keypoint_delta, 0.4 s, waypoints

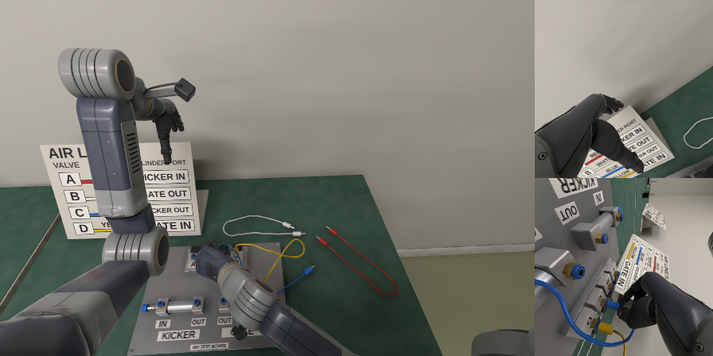R -128 608 292, 5 60 80, -100 -2 8, 0, tips 12 39 123, 16 56 125, 6 44 67, -10 41 60, -21 40 54. L -218 352 439, 0 100 0, 5 0 -100, 96, tips 15 12 123, 21 -106 124, 4 -106 125, -13 -107 122, -28 -104 102. Base. Camera 696, 0 74 68, 100 0 0

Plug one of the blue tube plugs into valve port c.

R501500502501502499501502499t503505499i501494498m500500500r500500500l500500500 L500501502 B500500500
